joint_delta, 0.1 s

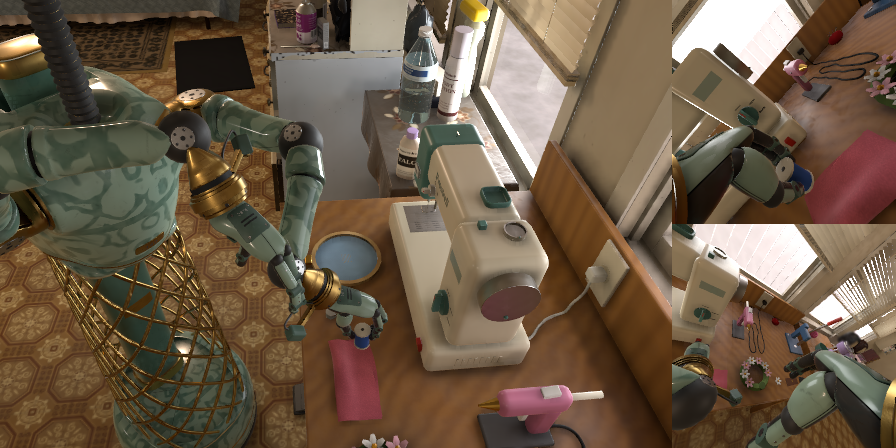R joints 143 6 61 74 114 69 -120, 456 -12 314, 0 0 -100, 100 0 0, 81, tips 13 -10 103, 18 89 104, 3 90 105. L joints 100 12 61 79 63 84 -62, 509 132 81, 9 10 -99, -70 -70 -13, 20, tips 12 -21 104, 20 -53 106, 5 -53 105. Torso joints 610. Camera 767 -274 808, -44 56 -70, 77 64 2

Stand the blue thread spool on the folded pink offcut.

R501500501502500500501500 L464422505378507481468485t501485496i498509497m500506498
